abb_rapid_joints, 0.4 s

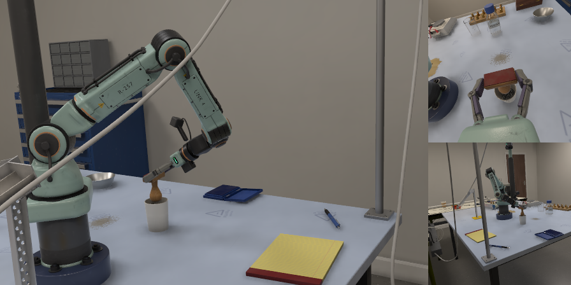R joints 7 51 25 110 -44 55 81, 206 210 894, -70 50 -52, 58 81 0, 61. Camera 141 -987 1211, 18 96 -20, 98 -19 -6
MoveAbsJ [7.2,51.4,25.0,109.8,-43.6,54.9,81.1], vmax, fine, tool0;
g_MoveTo 61.0;

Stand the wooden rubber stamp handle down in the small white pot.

MoveAbsJ [3.4,58.7,20.1,107.6,-39.8,51.1,73.2], vmax, fine, tool0;
g_MoveTo 51.4;
